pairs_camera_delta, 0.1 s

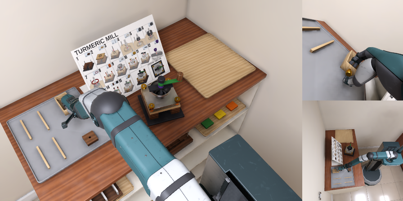R -358 45 1237, -14 44 89, -59 -76 28, 42, tips 15 19 124, 24 75 125, 6 76 125. Base. Camera 1029, -1 -62 -78

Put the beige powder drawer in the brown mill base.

position x=+0 y=+0 z=+0 rotation rx=+0.0 ry=-0.1 rz=+0.0 grip=-2 thumb thumb_x=+0 thumb_y=+3 thumb_z=+0 index index_x=+0 index_y=-3 index_z=+0 middle middle_x=+0 middle_y=-3 middle_z=+0 | base forward=+0 left=+0 turn_left=+0.0
